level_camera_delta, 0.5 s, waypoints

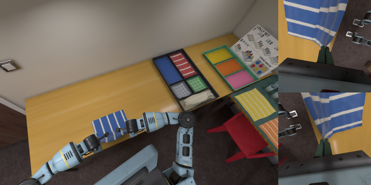R -19 1030 237, -6 99 12, -40 -14 91, 3. L -234 1029 143, -5 99 12, 40 13 -91, 3. Base. Camera 1943, 4 89 46, 100 -4 0

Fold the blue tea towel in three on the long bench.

R500500500500500500497 L500500500500500500497 B560501499
